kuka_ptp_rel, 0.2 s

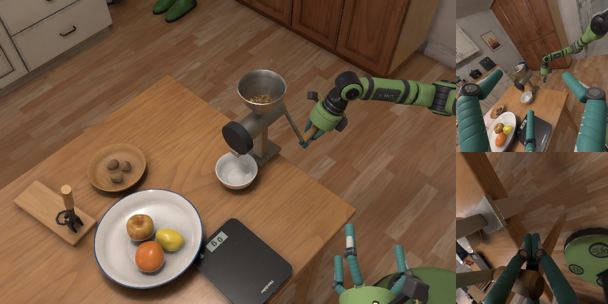R joints -1 54 10 101 -117 76 46, 477 -435 16, 46 15 -87, -57 -70 -42, 2. L joints 59 26 -9 91 -62 88 -36, 476 84 416, -10 -99 -7, -99 10 -3, 102. Torso joints 629. Camera 663 406 1100, 3 -60 -80, -100 0 -5

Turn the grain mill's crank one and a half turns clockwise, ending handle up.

R: PTP_REL {A1 0.98, A2 3.88, A3 4.30, A4 5.91, A5 5.08, A6 6.40, A7 6.07}
R: GRIP(0.0)
L: PTP_REL {A1 -0.03, A2 0.03, A3 0.04, A4 0.08, A5 0.03, A6 -0.01, A7 0.03}
